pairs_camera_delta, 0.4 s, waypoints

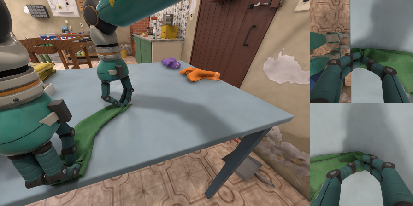R -120 -2 384, 0 82 57, 68 -42 60, 1, tips 0 -9 144, 12 9 146, -12 10 146. L -165 116 212, 1 84 55, -30 -52 80, 1, tips 0 9 144, 12 -9 145, -12 -9 146. Base. Head -17 34. Camera 234, 0 -82 -57

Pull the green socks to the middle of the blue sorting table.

R: position x=+1 y=+0 z=+1 grip=+15 thumb thumb_x=+0 thumb_y=-11 thumb_z=+2 index index_x=+0 index_y=+5 index_z=+0 middle middle_x=+0 middle_y=+5 middle_z=+0 | L: position x=+0 y=+1 z=-1 grip=+17 thumb thumb_x=+0 thumb_y=+12 thumb_z=+3 index index_x=+0 index_y=-8 index_z=+2 middle middle_x=+0 middle_y=-6 middle_z=+0 | base forward=+0 left=+0 turn_left=+0.0 | head pan=+0.1 tilt=-0.2
